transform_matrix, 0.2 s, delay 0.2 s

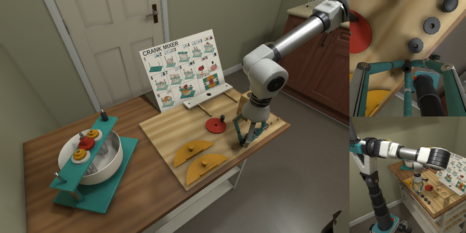R 198 -373 36, 0 0 -100, -92 38 0, 16, tips 0 -16 199, 12 7 199, -12 7 199. Base. Camera 216 132 616, 35 -62 -70, -89 -45 -5
matrix: -0.380 -0.925 0.004 0.198 -0.925 0.380 -0.003 -0.373 0.001 -0.004 -1.000 0.036; gripper: 0.016; thumb: 0.000 -0.016 0.199; index: 0.012 0.007 0.199; middle: -0.012 0.007 0.199
base: 0.000 0.000 0.000

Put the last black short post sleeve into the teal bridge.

matrix: -0.380 -0.925 0.001 0.198 -0.925 0.380 -0.002 -0.372 0.001 -0.002 -1.000 0.042; gripper: 0.000; thumb: 0.000 -0.005 0.196; index: 0.000 0.000 0.195; middle: 0.000 0.000 0.195
